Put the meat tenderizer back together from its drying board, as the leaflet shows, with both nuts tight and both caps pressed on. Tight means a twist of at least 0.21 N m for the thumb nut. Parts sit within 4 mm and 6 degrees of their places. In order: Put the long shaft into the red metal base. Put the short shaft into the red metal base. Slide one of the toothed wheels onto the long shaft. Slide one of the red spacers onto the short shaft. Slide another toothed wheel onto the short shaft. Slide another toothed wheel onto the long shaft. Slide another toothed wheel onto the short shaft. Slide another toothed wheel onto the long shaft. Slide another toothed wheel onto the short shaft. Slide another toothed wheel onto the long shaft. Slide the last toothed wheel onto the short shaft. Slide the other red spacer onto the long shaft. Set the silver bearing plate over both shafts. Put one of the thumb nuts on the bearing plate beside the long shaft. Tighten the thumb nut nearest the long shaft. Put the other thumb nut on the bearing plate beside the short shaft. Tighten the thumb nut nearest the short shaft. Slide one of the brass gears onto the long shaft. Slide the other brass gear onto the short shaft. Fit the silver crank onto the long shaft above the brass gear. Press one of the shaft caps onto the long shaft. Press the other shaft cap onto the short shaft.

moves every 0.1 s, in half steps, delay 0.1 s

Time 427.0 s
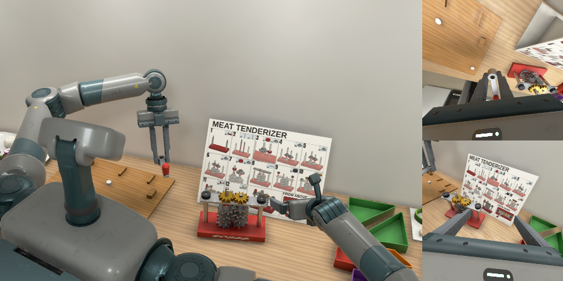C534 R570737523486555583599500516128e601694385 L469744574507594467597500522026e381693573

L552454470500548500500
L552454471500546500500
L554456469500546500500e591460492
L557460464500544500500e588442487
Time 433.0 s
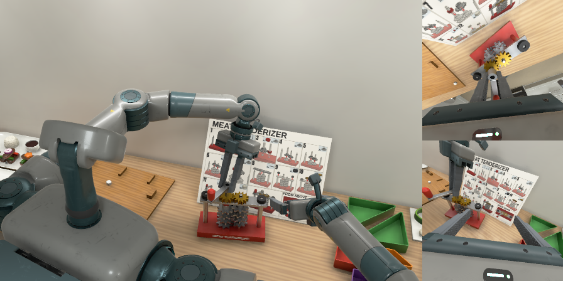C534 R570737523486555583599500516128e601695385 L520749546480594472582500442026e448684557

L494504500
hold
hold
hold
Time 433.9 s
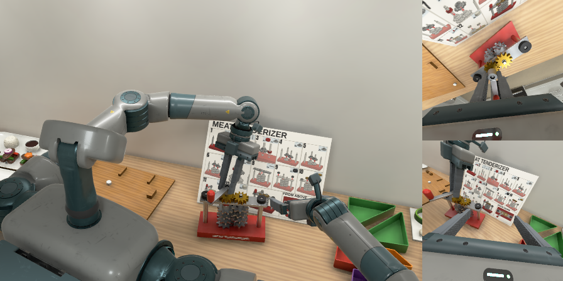C534 R570737523486555583599500516128e601695385 L519750546480594472582500442026e448685557

L498512499
L496512499
L496514499
L498512499
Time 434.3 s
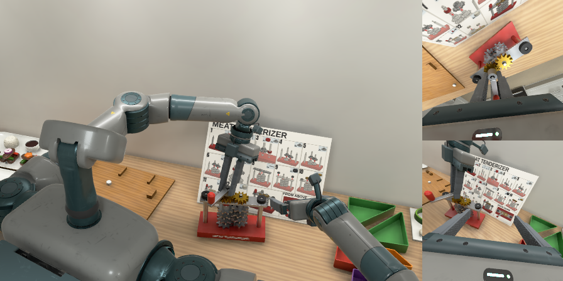C534 R570737523486555583599500516128e601695385 L520752546480594472582500442026e448686557

L498510499
L498506499
L498506499
hold
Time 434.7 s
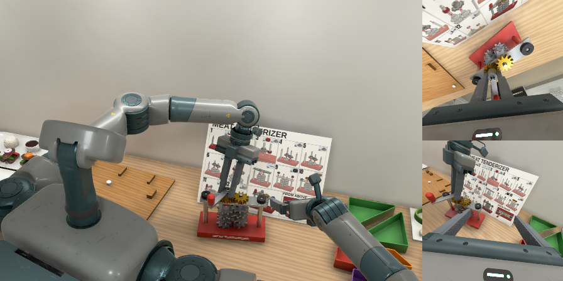C534 R570737523486555583599500516128e601695385 L520754546480594472582500442026e448687557

hold
L498508499500500500515
L498508499500500500510
hold
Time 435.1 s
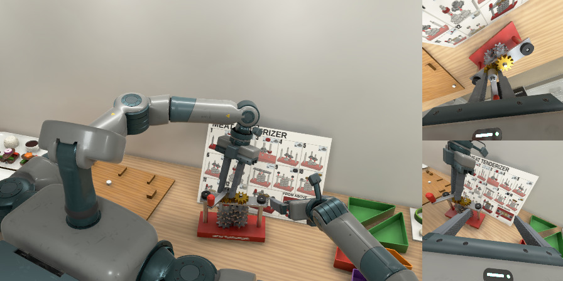C534 R570737523486555583599500516128e601695385 L520754546480594472582500442041e449687557

hold
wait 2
L498492499
L496484499
L496468499
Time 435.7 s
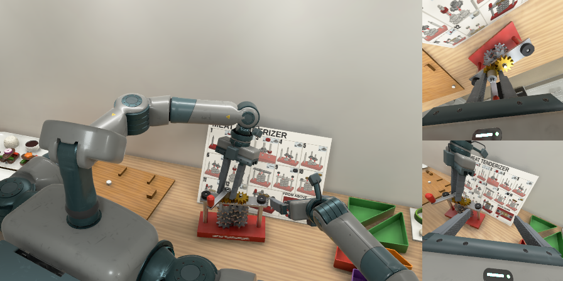C534 R570737523486555583599500516128e601695385 L520755546480594472582500442036e449688557

L493454498
L490440501502498499500
L485430504502496499500
L474428511502492499500
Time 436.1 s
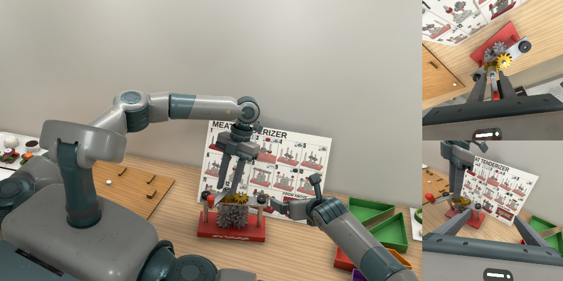C534 R570737523486555583599500516128e601695385 L519749546480594472582500443036e448684557

L460432519504486499500
L441450528504480501500
L427466536506474500500e422470533
L410482545508468500500
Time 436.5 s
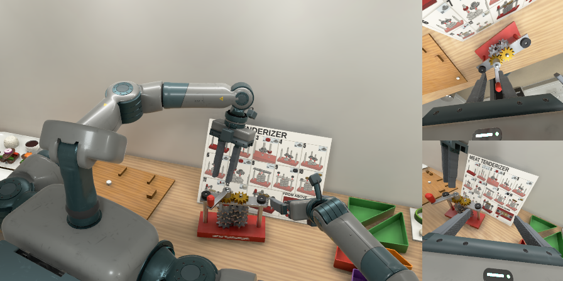C534 R570737523486555583599500516128e601695385 L515739549482595473585501448036e442678560

L400490552511462501500
L389498557511460501500
L381502559511458501500
L379510559511458501500
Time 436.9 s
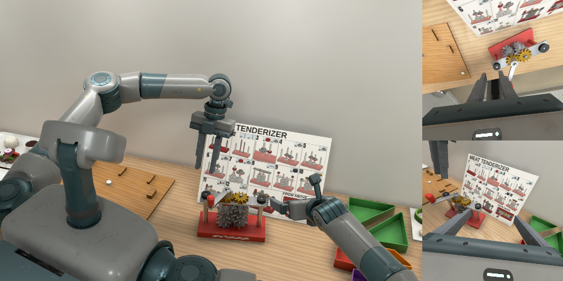C534 R570737523486555583599500516128e601695385 L500737556487596475593504465036e425674566

L381518557511458501500e370500524
L384528556511460501500
L386536555513460501500
L386542553513460501500
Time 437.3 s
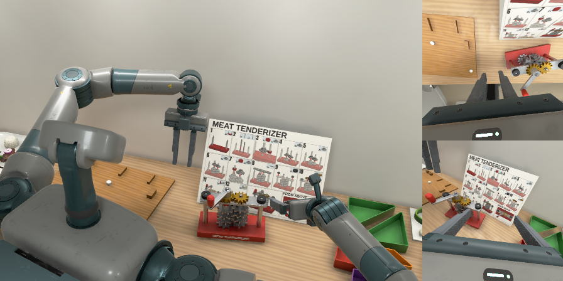C534 R570737523486555583599500516128e601695385 L482739565492597479599506487036e404674571

L386546553511460501500
L386546555511462501500e386520499
L387548557511462501500
L389550557511462501500
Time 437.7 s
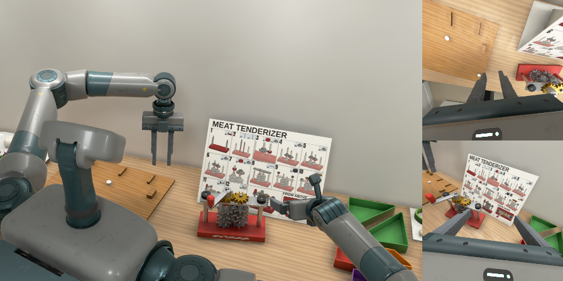C534 R570737523486555583599500516128e601695385 L465746574496599484599506509036e384677572

L388554555511462501500
L388556555513462501500e400526481
L388556555513460501500
L386552555512460499500
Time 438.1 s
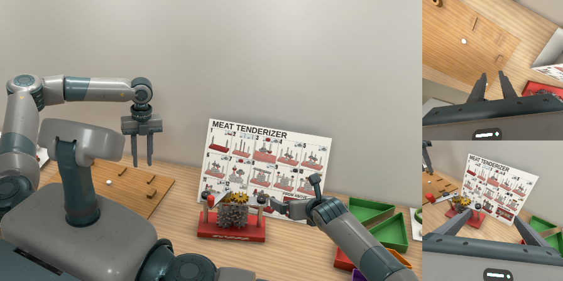C534 R570737523486555583599500516128e601694385 L448755583498599489595505530036e367681570

L386550555510462499500
L390550552510464499500
L399552548511466501500e431524473
Re501496504 L412552542511468501500
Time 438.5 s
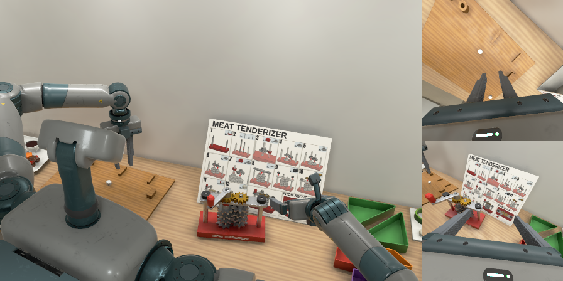C534 R569737523486555583599500516128e601695385 L431763592500600494587503549036e352686565

L429550536509474502500
L445552527506480500500
L460554519504486501500
L476552511
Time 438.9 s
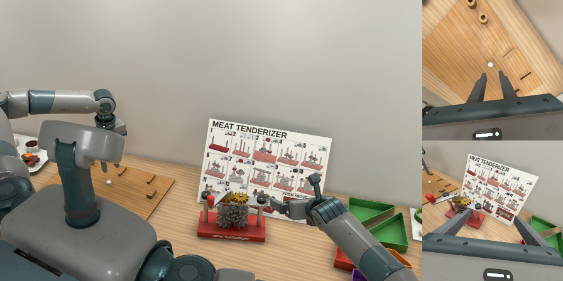C534 R569737523486555583599500516128e601694385 L419772598500600499578501562036e344688562

L485546506
L494538502502498499500
L496530499
L499522498
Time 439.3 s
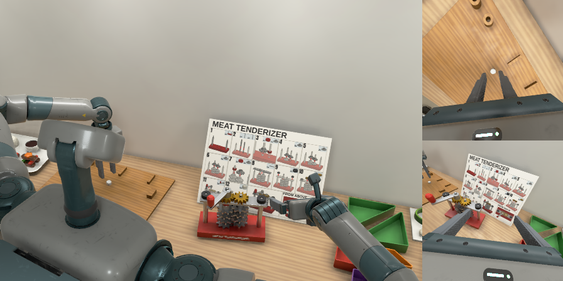C534 R570737523486555583599500516128e601694385 L416780599500600500576500565036e342692561

L499514498
L499508498
hold
hold
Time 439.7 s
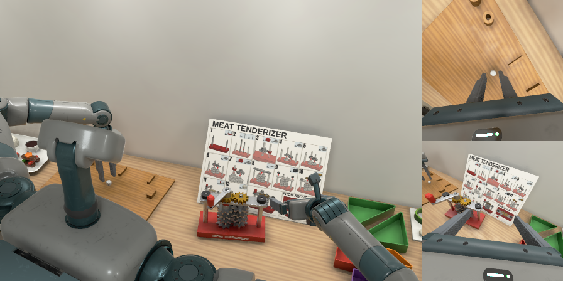C534 R569737523486555583599500516128e601694385 L416783600500600500576500565036e342693562

hold
hold
hold
L499498498
L501498498
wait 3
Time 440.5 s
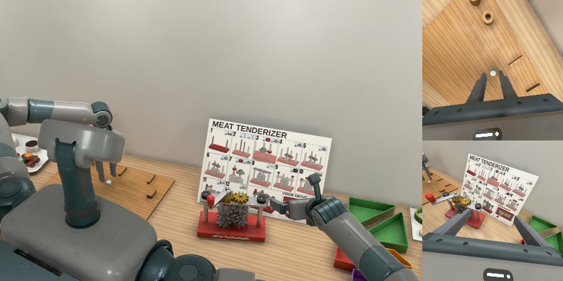C534 R570737523486555583599500516128e601694385 L416783599500600500576500565036e343693562

hold
L499502498
L500504500
L500508500
L500512500
